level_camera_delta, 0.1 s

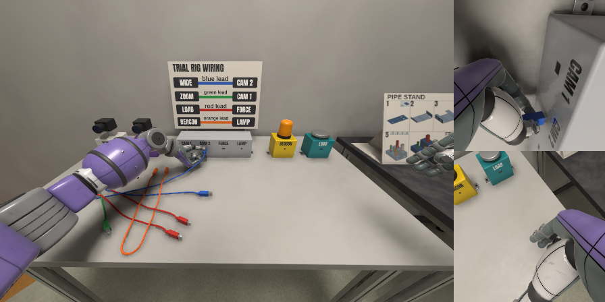R 347 148 213, -66 75 5, 62 50 60, 96, tips 15 -12 123, 21 106 124, 4 106 125, -13 107 122. L -100 338 553, 78 7 62, 8 -100 2, 0, tips 14 -38 123, 16 -59 126, 7 -45 63, -10 -43 56. Base. Camera 391, 0 52 85, 100 0 0

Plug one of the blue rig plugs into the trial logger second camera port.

R500501501500500500500i500500500r500500500 L502495510501499499500t505470485i506533483m500500500r500500500 B500500500
